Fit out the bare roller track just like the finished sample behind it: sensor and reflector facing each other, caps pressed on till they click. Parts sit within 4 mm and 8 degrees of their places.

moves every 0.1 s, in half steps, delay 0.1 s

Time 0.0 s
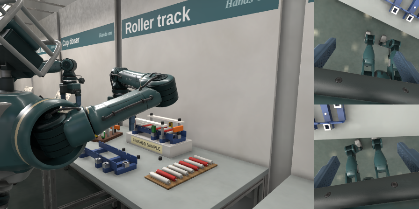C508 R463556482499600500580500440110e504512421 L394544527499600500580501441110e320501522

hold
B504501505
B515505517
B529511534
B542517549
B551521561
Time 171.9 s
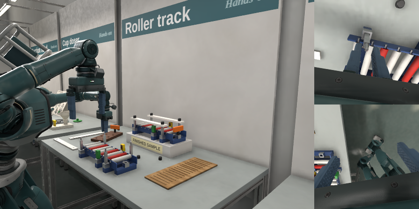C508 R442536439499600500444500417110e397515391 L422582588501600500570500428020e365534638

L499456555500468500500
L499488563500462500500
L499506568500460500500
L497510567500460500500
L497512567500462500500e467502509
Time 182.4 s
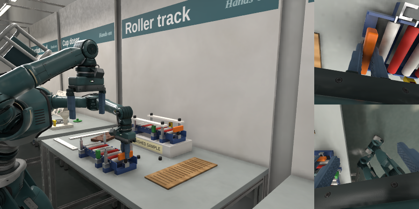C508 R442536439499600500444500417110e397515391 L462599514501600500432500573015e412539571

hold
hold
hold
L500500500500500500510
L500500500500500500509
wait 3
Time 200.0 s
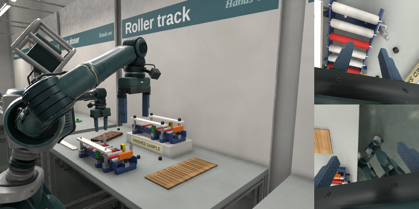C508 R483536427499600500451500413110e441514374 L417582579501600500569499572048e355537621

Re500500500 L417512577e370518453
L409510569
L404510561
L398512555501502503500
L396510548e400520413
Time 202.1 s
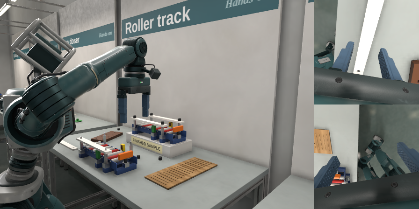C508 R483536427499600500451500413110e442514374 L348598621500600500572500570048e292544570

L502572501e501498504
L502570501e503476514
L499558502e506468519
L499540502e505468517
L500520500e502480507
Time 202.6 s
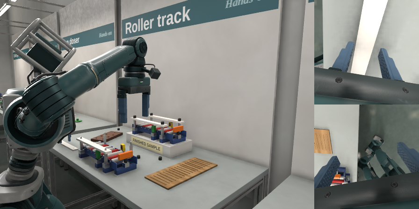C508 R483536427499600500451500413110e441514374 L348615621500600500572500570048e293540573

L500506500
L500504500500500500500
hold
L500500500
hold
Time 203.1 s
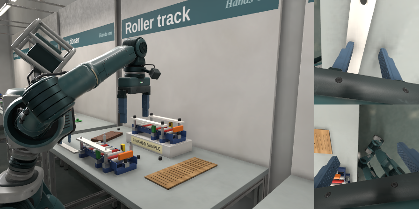C508 R483536427499600500451500413110e442514374 L348615621500600500572500570048e293541573

L500496500
Re500500500 L501484498e500476500
L507472488e499460497
L523478455e501446496
L533488431503500499500e503434492
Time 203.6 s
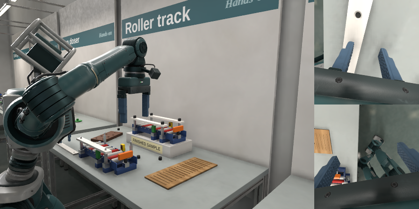C508 R483536427499600500451500413110e442514374 L349611619500600500572500570048e293534573

L530496434e506440496
L521498454e506466500
L510500478
hold
hold
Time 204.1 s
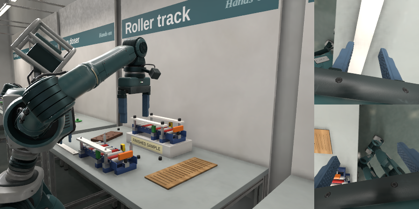C508 R483536427499600500451500413110e442514374 L355610607500600501572499570048e294525572

L493508495498502499500
L489514490498506499500e503486497
L491520490e507480505
L496524494e510484514
L498524499e510488519
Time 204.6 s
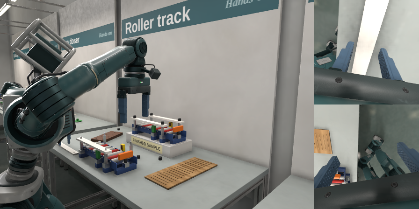C508 R483536427499600500451500413110e442514374 L353613605501600500573500568048e294523572

L499520502e510490519
L500510500
hold
hold
L500500500500500500460
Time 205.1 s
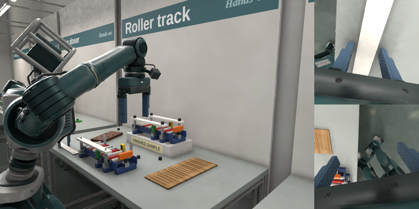C508 R483536427499600500451500413110e442514374 L353617605501600500573500568048e296521575

L500500500500500500460
L500500500500500500460
L500500500500500500462
hold
hold
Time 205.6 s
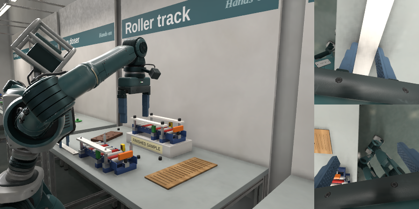C508 R483536427499600500451500413110e442514374 L353617605501600500573500568033e296521575

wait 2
L500482500e507478498
L502466501e512458496
L504460499
L504462499
L504462499
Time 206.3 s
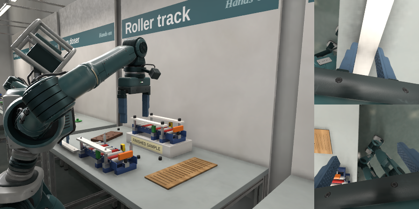C508 R483536427499600500451500413110e442514374 L353610605501600500573500568033e297515573

L504462499
L504462499e517454493
L508464503e542416507
L512472502e528450506
L515478501e491516495
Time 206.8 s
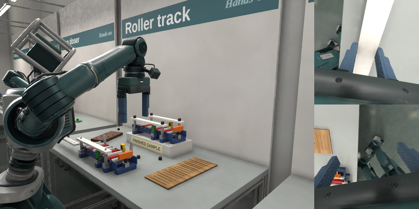C508 R483536427499600500451500413110e441514374 L355601605500600499573500568033e302503572

L511480500e457584484
L507480498498500499500e443632482
L508480496e453646488
L510480497e481590500
L511480500e497530508
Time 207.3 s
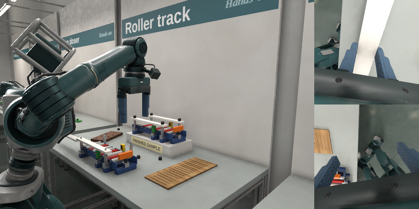C508 R483536427499600500451500413110e442514374 L357596605501600499574500568033e292526569

L511478500
L511478500
L523474500
L558462499
L591458496
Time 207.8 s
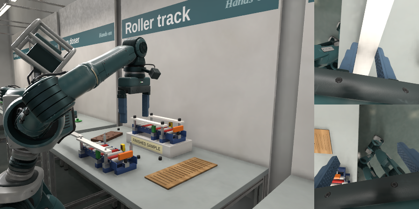C508 R483536427499600500451500413110e442514374 L360590605500600499574500568033e293529572

L611472493500500500500e568504618
L615486488
L614492479
L612494466
L607494456501500498500
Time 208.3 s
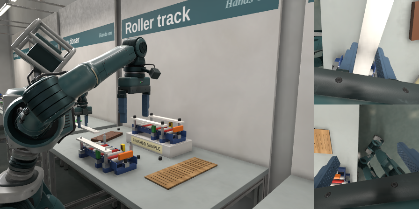C508 R483536427499600500451500413110e442514374 L390583601500600499573501568033e317530605

L604494446
L599494438
L595494432500500500500
L593494429
L591496429e650532520
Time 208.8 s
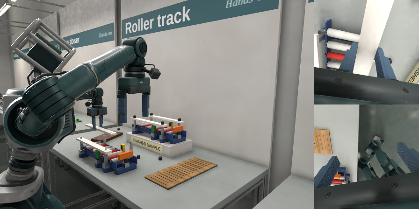C508 R483536427499600500451500413110e442514374 L413582587500600500573500568033e346538619

L592494427e651526501
L590494428e643524487
L587500429e630518476
L575506438e602504475
L553514458
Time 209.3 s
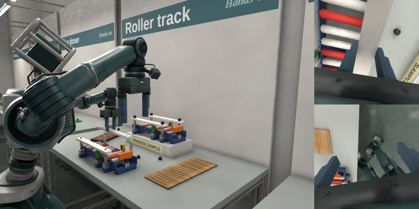C508 R483536427499600500451500413110e441514374 L438581567499600500573500568033e389545617

L527518478
L509514493
L503504499
hold
hold
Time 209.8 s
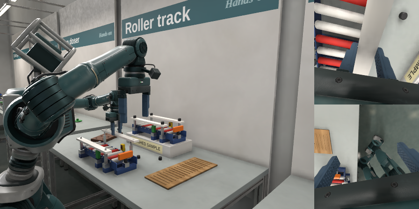C508 R483536427499600500451500413110e441514374 L444584562500600500573500568033e393546616

L492492512
L482488521
L481496523
L483510517
L490510511500500500500
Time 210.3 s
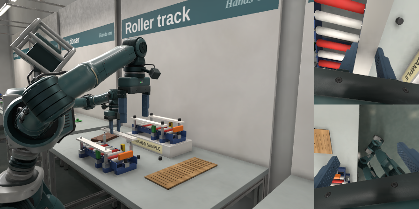C508 R483536427499600500451500413110e441514374 L440583566500600500573500568033e387546618

hold
hold
hold
L503502499
L503506499
L503510499
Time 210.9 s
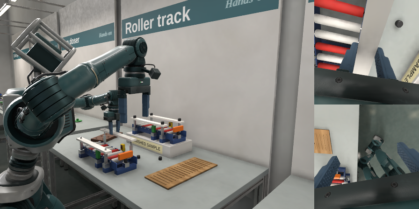C508 R483536427499600500451500413110e441514374 L440584567500600500573500568033e387546618

L500512500
L500512500
L500510500
L500510500
L500510500
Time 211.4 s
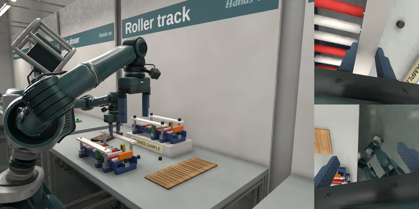C508 R483536427499600500451500413110e441514374 L440587567500600500573500568033e386547618

L500510500
L500512500
L500512500
L500512500
L500510500
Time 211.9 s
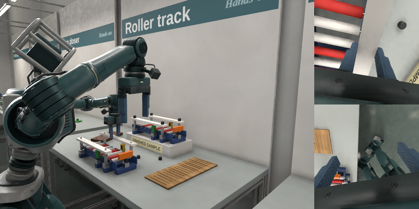C508 R483536427499600500451500413110e441514374 L440590567500600500573500568033e386548618

L500510500
hold
L500506500
hold
L500500500
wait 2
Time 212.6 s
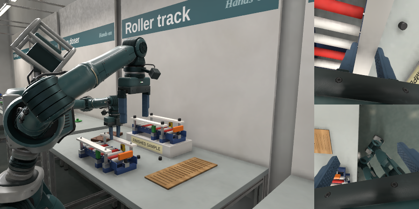C508 R483536427499600500451500413110e441514374 L440591567500600500573500568033e386549618

hold
hold
hold
L500500500500500500510
L500500500500500500509
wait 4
L500486500
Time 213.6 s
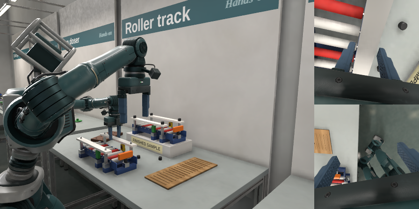C508 R483536427499600500451500413110e441514374 L440591567500600500573500568042e386549618

L502468505
L511450523501502498500
L517448547500504500500
L526480569500506500500
L530522581500506500492
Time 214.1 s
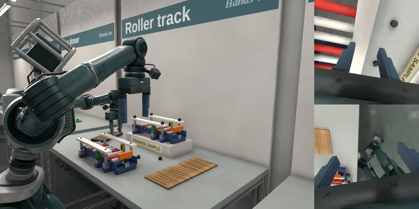C508 R483536427499600500451500413110e441514374 L443582573501600500575500567042e384545619

L530560577500506500500
L524580564500506500500
L514594543
L508594524
L505574510
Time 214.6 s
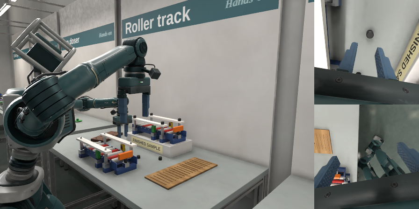C508 R483536427499600500451500413110e441514374 L449599589501600499577500563034e379551619

L503550503501502498500
L500524500
hold
hold
hold
